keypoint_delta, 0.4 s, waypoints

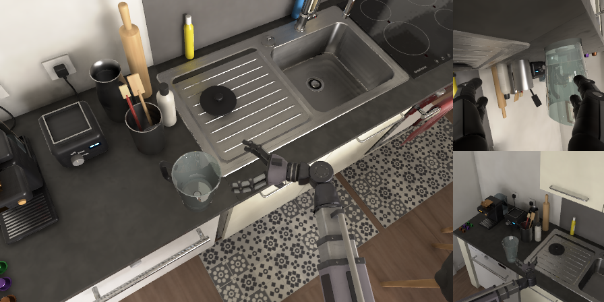R 109 907 422, -94 27 23, -27 -13 -96, 126, tips 18 -82 141, 18 81 143, -18 81 143, -18 -81 142. Camera 999, 7 89 46, 100 -7 0

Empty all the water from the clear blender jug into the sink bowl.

R491493415480492481506479477t500500500i500502498m500502498r500498499
